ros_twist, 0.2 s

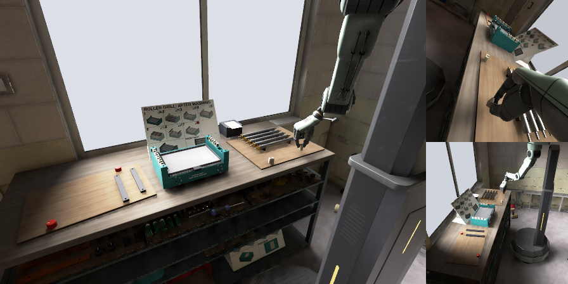R 491 -301 62, 0 0 -100, 39 92 0, 1, tips 20 43 149, 22 71 150, 8 53 79, -13 50 70. Base. Camera -350 574 633, 83 -34 -44, -38 -92 -1

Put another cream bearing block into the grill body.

twist: {linear: {x: 0.015, y: 0.070, z: 0.127}, angular: {x: -0.01, y: -0.01, z: 0.08}}
gripper: {position: 0.000}
thumb: {thumb_x: 0.000, thumb_y: 0.000, thumb_z: 0.000}
index: {index_x: 0.000, index_y: 0.000, index_z: 0.000}
middle: {middle_x: 0.000, middle_y: 0.000, middle_z: 0.000}
ring: {ring_x: 0.000, ring_y: 0.000, ring_z: 0.000}
cmd_vel: {linear: {x: 0.000, y: 0.000}, angular: {z: 0.00}}
